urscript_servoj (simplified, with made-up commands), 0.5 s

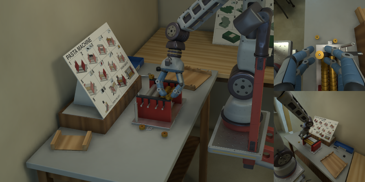R joints -2 -7 142 38 49 -24, 597 125 146, 2 46 -89, 100 -1 2, 26, tips 18 -21 147, 18 21 147, -18 20 146, -18 -21 147. Torso joints 302. Base. Camera 143 1614 976, 33 -82 -46, -94 -35 -5
servoj([-0.0300, -0.1228, 2.4864, 0.6581, 0.8597, -0.4258])
rq_move(201)
set_thumb([0.018, -0.021, 0.147])
set_index([0.018, 0.021, 0.147])
set_middle([-0.018, 0.020, 0.146])
set_ring([-0.018, -0.021, 0.147])
set_torso([0.302])
set_base([0.000, 0.000, 0.0000])

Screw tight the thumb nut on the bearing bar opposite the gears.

servoj([-0.3045, -0.1210, 2.4254, 0.3002, 0.7796, 0.1063])
set_middle([-0.018, 0.020, 0.147])
set_ring([-0.018, -0.021, 0.146])
set_base([0.000, 0.000, 0.0003])
